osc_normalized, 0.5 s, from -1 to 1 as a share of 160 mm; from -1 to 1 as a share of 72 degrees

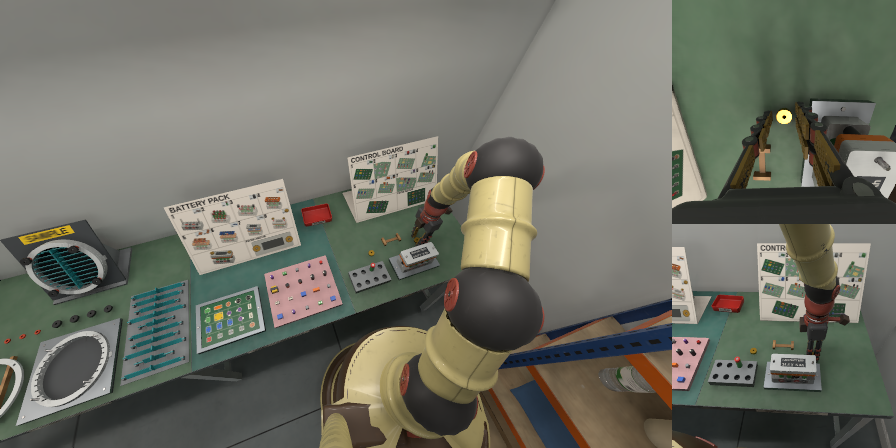R 567 -193 25, 0 0 -100, -94 -35 0, 38. Base. Camera 50 185 941, 55 -3 -83, -5 -100 0

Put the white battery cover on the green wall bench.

[-0.030, 0.014, 0.333, 0.001, 0.003, -0.012, -0.18, 0.000, 0.000, 0.000]
